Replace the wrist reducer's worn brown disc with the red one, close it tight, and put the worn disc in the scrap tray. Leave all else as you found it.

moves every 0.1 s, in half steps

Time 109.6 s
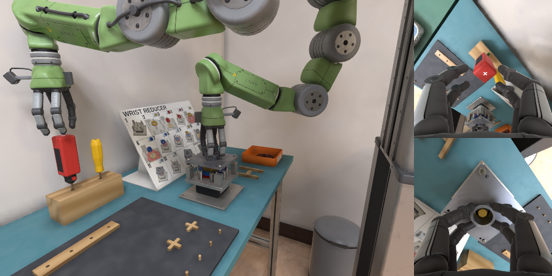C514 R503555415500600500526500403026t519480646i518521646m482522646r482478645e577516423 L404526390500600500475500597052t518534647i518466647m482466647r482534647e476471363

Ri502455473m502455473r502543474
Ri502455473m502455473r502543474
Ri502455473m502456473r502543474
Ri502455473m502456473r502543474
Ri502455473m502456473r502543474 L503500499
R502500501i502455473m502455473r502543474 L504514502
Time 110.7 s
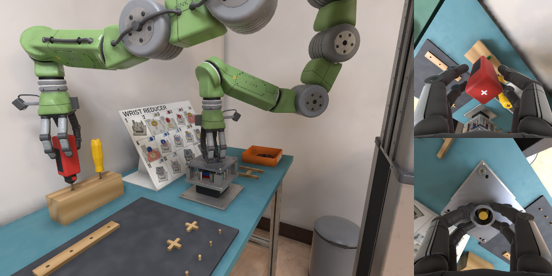C514 R503558415500600500526500403026t519480646i518521646m482522646r482478645e577516423 L404543391501600500475500597052t518534647i518466647m482466647r482534647e476477363

Ri502455473m502455473r502543474 L503562499
R503500499i502455473m502455473r502543474 L505550498
R503496499i502455473m502455473r502543474 L503532499
R503492499i502455473m502456473r502543474 L504520500t500497500i500503500m500503500r500497500
R502490501i502455473m502455473r502543475 L503508499t500495500i500505500m500505500r500495500
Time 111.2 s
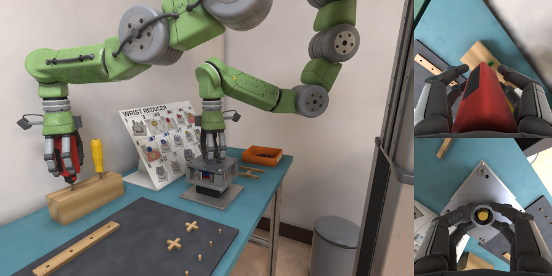C514 R503558415500600500526500403026t519480646i518522646m482522646r482479645e577516423 L404554391500600500475500597049t518533647i518467647m482467647r482533647e476480363

Ri502454472m502455473r502543475 Lt500495500i500505500m500505500r500495500
Ri502454472m502455473r502543475 Lt500494500i500506500m500506500r500495500
R502498501i502454472m502455473r502543475 L504498502t500494500i500506500m500506500r500495500
R502502501i502454472m502455473r502543475 Lt500494500i500506500m500506500r500495500
R503504499i502455472m502455473r502543475 Lt500494500i500506500m500506500r500495500
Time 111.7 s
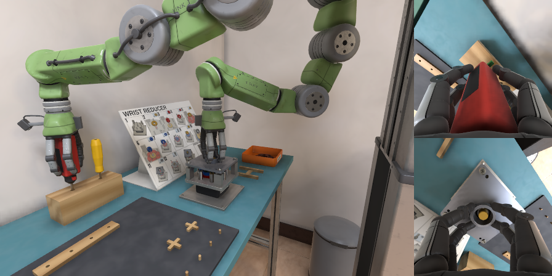C514 R503558415499600500526500403026t519480646i518521646m482522646r482479645e578516423 L404554391500600500475500597032t518523647i518476647m482476647r482525647e476480363

R503506499501500498500i502455472m502455473r502543475 L503498499t500494500i500506500m500506500r500495500
R502506501i502455472m502455473r502543475 Lt500494500i500502500m500506500r500494500
R502504501i502455472m502455473r502543475 Lt500500499m500503500r500495500
Ri502454472m502455473r502543475 Li500500499m500501499r500494500
Ri502454472m502455473r502543475 Lt500497499i500503499m500503499r500498499
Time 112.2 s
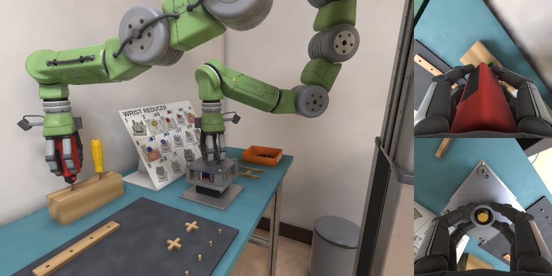C514 R503560415500600500526500403026t519480646i518521646m482522646r482479645e577516423 L404554391500600500475500597028t518522647i518477647m482479647r482520647e476480363

Ri502455472m502455473r502543475 Lt500483495i500521493m500521492r500481493
Ri502454472m502455473r502543475 Lt500474489i500535484m500535483r500468483
Ri502454472m502455473r502543475 Lt500474488i500536482m500536481r500466482
Ri502454472m502455473r502543475 Lm500535481r500467482
Ri502454472m502455473r502543475 Lt499475488i500535482m500535481r500467482
Ri502454472m502455473r502543475 Li500536481m500536480r500466481
Ri502454472m502455473r502543475 Lt499474487i500537480m500537479r500465480
Ri502454472m502455473r502543475 Li500537479r500464479
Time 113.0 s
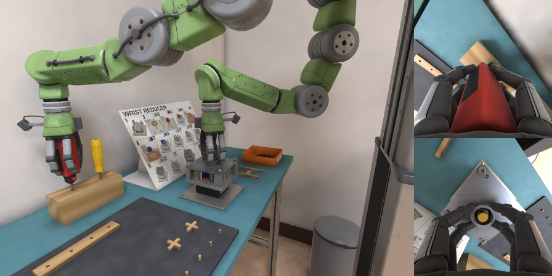C514 R503560415500600500526500403026t519480646i518522646m482522646r482479645e577516423 L404555391500600500475500597021t519517646i518480646m482483646r482517646e476480363

Ri502454472m502455473r502543475 Lt499473486i500538479m500538478
Ri502454472m502455473r503543475 L504494500t499472486i500539478m500539477r500463478
Ri503454472m503455473r503543475 Lt499472485i500540477m500540476r500462477
Ri503454472m503455473r503543475 Li500540476m500540475r500461476
Ri503454472m503455473r503543475 Lt499471484i500541475m500541474r500461475
Ri503454472m503455473r503543475 Lt499470484i500542475r500460475
Ri503454472m503455473r503543475 Li500542474m500542473r500460474
Rt499517493i502474489m502475489r502524490 L504476500t498469483i500544473m500543472r500459473
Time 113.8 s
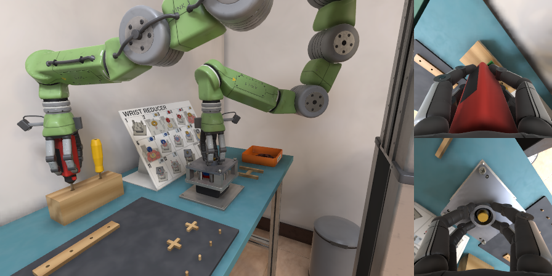C514 R503560415500600500526500403026t519480646i518521646m482522646r482479645e577516423 L404555391500600500475500597020t520517646i518481646m482483646r482516646e476480363

Rt500501500i500499500m500499500r500501500 L503444499502500501500i501544472m501544471r501458472
Rt500499500i500501500m500501500r500499500 L503418497t498468482i501545471m501545470r501458471
R504500502t500499500i500501500m500501500r500499500 L504408495502500501500i501545471m501545470r501458471
Rt500499500i500501500m500501500r500499500 L509416499503500499500
Rt500498500i500501500m500501500r500498500 L516432504
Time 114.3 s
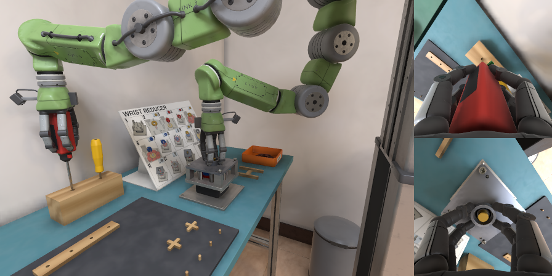C514 R503560415500600500526500403031t520477646i518525647m482525646r482476646e577516423 L405537390499600502475498597020t519517646i518481646m482483646r482516646e478477362

R503488499t499491500i500508500m500507500r500492500 L523456508501480498500
R503466499t499490500i500509500m500508500r500490501 L525476508498448499500
R494442500499500502500t499495500i500505500m500505500r500495501 L530490511498420499500
R481428499500502504500t500494500i500506500m500507500r500493500 L539494515500408500500
R475438498502508512500t500490500i500510500m500510500r500489500 L545494517500404500500
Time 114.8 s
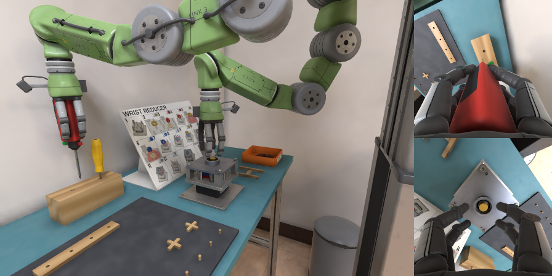C514 R502551415499600500526500403048t519468646i518532647m482532646r482467647e574514423 L410531393499600502438497578020t519517646i518481646m482483646r482516645e483481362

R477464499500514522500t500490500i500510500m500510500r500490500e503496499 L547496518498404499500
R478486500500518530500i500507500e527508503 L547498518499404497500
R475494498499520532500e530516502 L548498520501404498500e511512505
R469496496499522534500 L548496520500404500500
R465494496500522535500 L549496518498404499500
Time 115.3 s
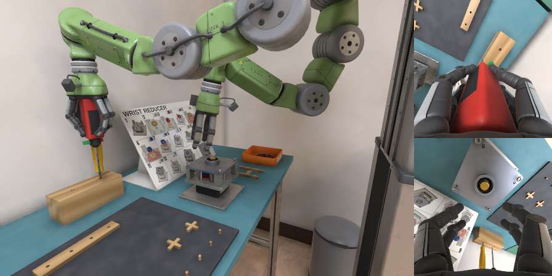C514 R493545415475597502509505401069t519458646i518542647m482543646r482457647e578516423 L423531398497600501400498494020t519517646i518481646m482483646r482516645e491488363

R460494496500520535500 L547498518498402499500
R460496496500520535500 L545500517500402500500
R461496494499520534500 L545500517500404500500
R461496494499520534500 L548502516501404498500i501545471m501545470r501458472e524508504
R461496494500520535500e513502501 L549502518501404498500e525498502
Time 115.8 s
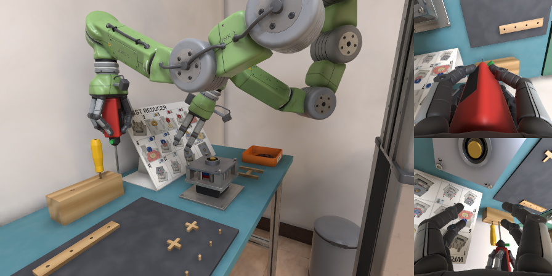C514 R481543414449585509489504401069t519458646i518542647m482543646r482457647e583518423 L434531402498600499441498420020t519517646i518481646m482483646r482516646e498493364

R461496494500522535500 L549502518498404499500e527490498
R467498495500518530500 L548500516498404499500e526492500
R473498497500514526500 L546500515500406500500i501545471m501545470r501458472e524494499
R484498497499508517500 L539502515501416498500i501545471m501545470r501458472e520498498
R494498498501504509500 L534500512501430498500i501545471m501545470r501458472e515500500
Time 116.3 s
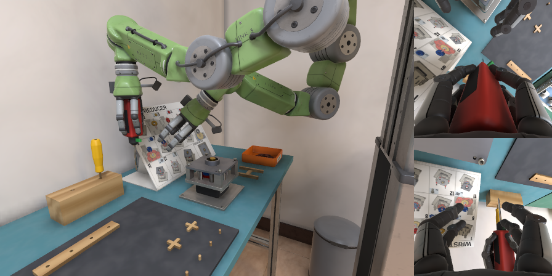C514 R472542413433572518474500403069t519458646i518542647m482543646r482457647e586518423 L446533407500600498520498402020t519517646i518481646m482483646r482516646e506492364

L527498509500446500500i501545471m501545470r501458472e511500500
L519498506500464500500i501545471m501545470r501458472e508500501
Re500500500 L512498503500480500500i501545471m501545470r501458472e504494500
L506498501i501545471m501545470r501458472
Li501545471m501545470r501458472
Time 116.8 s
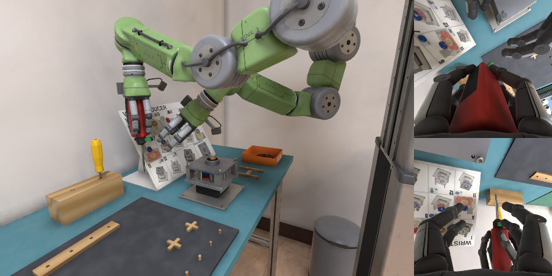C514 R472542413432571519474500404069t519458646i518542647m482543646r482457647e586518423 L450533408501600498548497412020t519517646i518481646m482483646r482516646e508492364

Li502545471m501545470r502458472
Li502545471m502545470r502458472
Li502545471m502545470r502458472
Li502545471m502545470r502458472
Li502545471m502545470r502458472
Li502545471m502545470r502458472
Li502545471m502545470r502458472
Li502545471m502545470r502458472
Li502545471m502545470r502458472
Li502545471m502545470r502458472
L503498499i502545471m502545470r502458472
Lt498469483i502545471m502545470r502458472
Li502545471m502545470r502458472
Li502545471m502545470r502458472
Li502545471m502545470r502458472
R500498500 Li502545471m502545470r502458472
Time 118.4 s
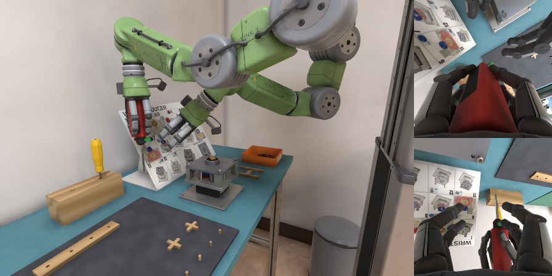C514 R472542413432571519474500404069t519458646i518542647m482543646r482457647e586518423 L450533408501600498547498412020t519517646i518481646m482483646r482516646e508492364

R488498503 Li502545471m502545470r502458472
R477498508 Li502545471m502545470r502458472
R475500509 Li502545471m502545470r502458472
R478500506 Li502545471m502545470r502458472
R481498505 Li502545471m502545470r502458472
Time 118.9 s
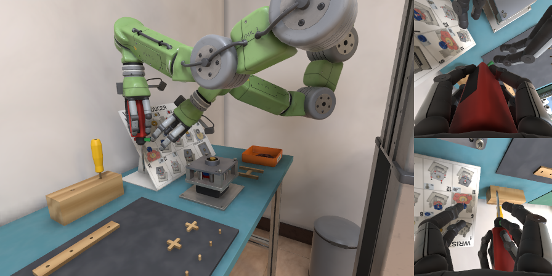C514 R467542415432571519474500404069t519458646i518542647m482543646r482457647e581518422 L450533408501600498547498412020t519517646i518481646m482483646r482516646e508492364

R485498505 Li502545470m502545470r502458472
L504498500500498500500i502545470m502545470r502458472
R500500500 Li502545471m502545470r502458472
L503496499i502545471m502545470r502458472
Li502545470m502545470r502458472
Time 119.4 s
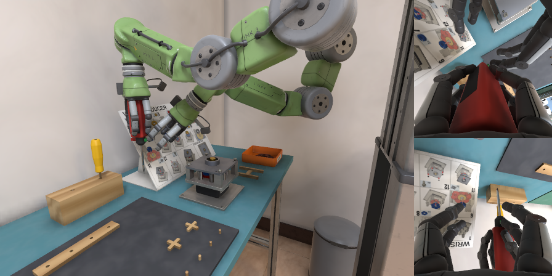C514 R464542415432571519474500403069t519458646i518542647m482543646r482457647e580518422 L450533408501600498548498412020t519517646i518481646m482483646r482516646e508492364

Rm500500501 Li502545470m502545470r502458472
Li502545470m502545470r502458472
R505498498 Li502545470m502545470r502458472
R524498495 Li502545470m502545470r502458472
R547498492 Li502545471m502545470r502458472
R573498503501496498500 Li502545471m502545470r502458472
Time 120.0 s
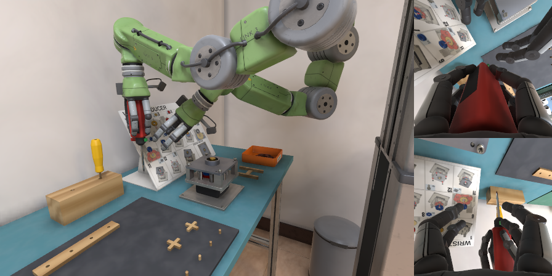C514 R470542414432571518474500403069t519458646i518542647m482543647r482457647e583518423 L450533408501600498548498412020t519517646i518481646m482483646r482516646e508492364

R585498519503490493500 L506494501500504500500i502545470m502545470r502458472
R577496539508472482500 L517486501500518500500i502545470m502545470r502458472
R564494553511454470500 L530478502500538500500i502545470m502545469r502458472
R564492569513444464500e506498496 L546466504500562500500i502545470m502545469r502458472e531468487
R572492576516442463500e494502489 L559458503500580500500i502545470m502545469r503458472e542458483
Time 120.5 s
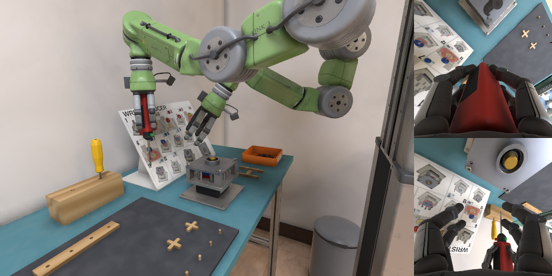C514 R490541427445583503509510401069t519458646i518543647m482543647r482457647e596517425 L457528409500600498517498401020t519517646i518481646m482483646r482516646e512489362

R577492580516442463500e482498490 L565456501500590500500i502545470m502545469r503458472
R579492581516442461500 L566462502500594500500i503545470m502545469r503458472
R579492581516442461500 L575470503499594497500i503545470m503545469r503458472
R577494580516442461500m500500499 L578480505499592497500i503545470m503545469r503458472
R573494579516444463500e472492510 L569490506498588499500i503545470m503545469r503458472e533512484
